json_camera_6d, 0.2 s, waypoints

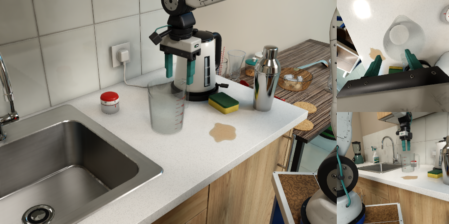R 32 -103 1072, 0 87 50, -77 -32 55, 65. Camera 1533, 1 -87 -50
{"arm": {"position": [0.032, -0.103, 1.072], "rotation": [-0.635, 0.383, -0.671, -0.773, -0.316, 0.550], "gripper": 0.065}}

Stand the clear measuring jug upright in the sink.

{"arm": {"position": [0.034, -0.105, 1.077], "rotation": [-0.635, 0.379, -0.674, -0.773, -0.322, 0.547], "gripper": 0.080}}
